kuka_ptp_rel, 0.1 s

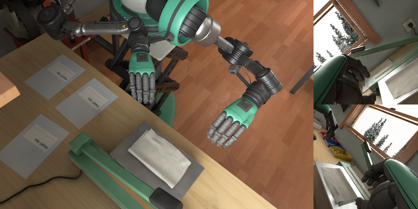R joints 80 -6 -82 114 11 -76 68, 330 289 192, 39 43 -81, 55 60 58, 33, tips 15 23 124, 21 71 125, 4 71 125, -13 72 122, -28 74 109. L joints -38 29 84 126 105 -61 -34, 301 520 195, 59 -4 -81, -80 8 -59, 34, tips 15 -22 124, 21 -71 125, 4 -71 125, -12 -72 122, -28 -74 109. Torso joints 232. Camera 696 558 839, -47 -30 -83, -64 76 9

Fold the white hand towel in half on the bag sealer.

END
